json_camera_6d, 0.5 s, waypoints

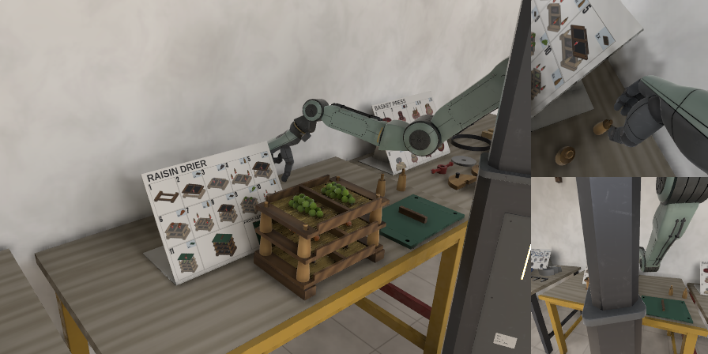R 34 -3 1633, 0 92 40, -96 -11 24, 38, tips 20 28 148, 31 86 150, 8 85 150, -13 49 79. Base. Camera 782, 1 -91 -41
{"arm": {"position": [0.034, -0.003, 1.633], "rotation": [-0.264, 0.385, -0.885, -0.965, -0.106, 0.241], "gripper": 0.038, "thumb": [0.020, 0.028, 0.148], "index": [0.031, 0.086, 0.150], "middle": [0.008, 0.085, 0.150], "ring": [-0.013, 0.049, 0.079]}, "base": [0.000, 0.000, 0.000]}

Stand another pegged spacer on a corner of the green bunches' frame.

{"arm": {"position": [0.033, 0.003, 1.635], "rotation": [-0.266, 0.391, -0.881, -0.964, -0.121, 0.238], "gripper": 0.038, "thumb": [0.019, 0.027, 0.149], "index": [0.031, 0.085, 0.150], "middle": [0.008, 0.084, 0.150], "ring": [-0.013, 0.049, 0.079]}, "base": [0.000, 0.000, 0.001]}
